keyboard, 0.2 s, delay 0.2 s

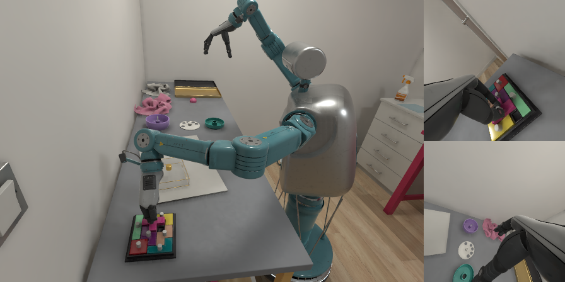R 39 177 1100, 0 100 0, -91 0 41, 96, tips 15 -12 123, 21 106 124, 4 106 125. L -137 539 477, 7 100 4, -16 -2 99, 1, tips 16 -34 125, 16 -56 127, 6 -44 68. Camera 584, 3 50 87, 100 -7 0

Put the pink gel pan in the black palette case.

L> d2 f4 w1 k2 j1 x1
